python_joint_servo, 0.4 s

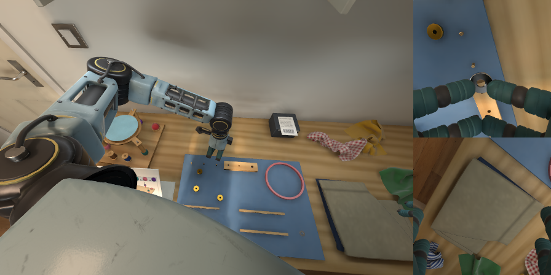R joints 88 94 -90 113 90 -88 -41, 378 -440 282, 0 1 -100, 50 87 1, 112, tips 19 -66 131, 19 66 131, -19 66 131, -19 -66 131. L joints 78 42 -106 109 72 -70 -103, 406 139 124, 1 0 -100, 99 11 0, 9, tips 19 11 109, 19 -13 109, -19 -6 108, -19 6 108. Torso joints 804. Base. Head 29 57. Camera 114 32 710, 47 26 -84, 48 -88 0
right.servo_j([1.541, 1.648, -1.569, 1.975, 1.564, -1.538, -0.724])
right.gripper.move(0.112)
right.move_thumb(0.019, -0.066, 0.131)
right.move_index(0.019, 0.066, 0.131)
right.move_middle(-0.019, 0.066, 0.131)
right.move_ring(-0.019, -0.066, 0.131)
left.servo_j([1.354, 0.736, -1.854, 1.898, 1.259, -1.218, -1.792])
left.gripper.move(0.009)
left.move_thumb(0.019, 0.011, 0.109)
left.move_index(0.019, -0.013, 0.109)
left.move_middle(-0.019, -0.006, 0.108)
left.move_ring(-0.019, 0.006, 0.108)
torso.move(0.804)
base.move(0.000, 0.000, 0.000)
head.move(0.500, 1.000)

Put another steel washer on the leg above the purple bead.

right.servo_j([1.541, 1.647, -1.569, 1.975, 1.563, -1.537, -0.723])
left.servo_j([1.414, 1.020, -1.841, 1.993, 1.315, -1.237, -1.689])
left.gripper.move(0.000)
left.move_thumb(0.018, 0.009, 0.108)
left.move_index(0.019, -0.009, 0.106)
left.move_middle(-0.019, -0.005, 0.107)
left.move_ring(-0.019, 0.005, 0.107)
head.move(0.499, 0.998)
